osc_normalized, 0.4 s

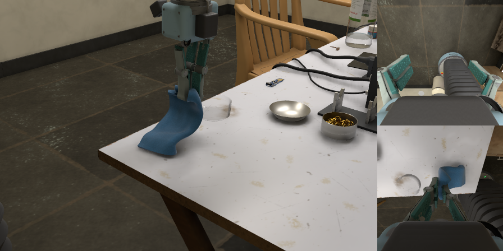R 441 -364 91, -4 0 -100, -100 4 4, 8. L 552 212 295, 0 0 -100, 0 -100 0, 120. Camera -106 -857 395, 66 59 -45, 67 -74 0

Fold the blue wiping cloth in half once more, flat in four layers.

[0.170, -0.011, 0.046, 0.000, -0.034, 0.000, 0.92, 0.000, 0.000, 0.000, 0.000, 0.000, 0.000, -1.00]
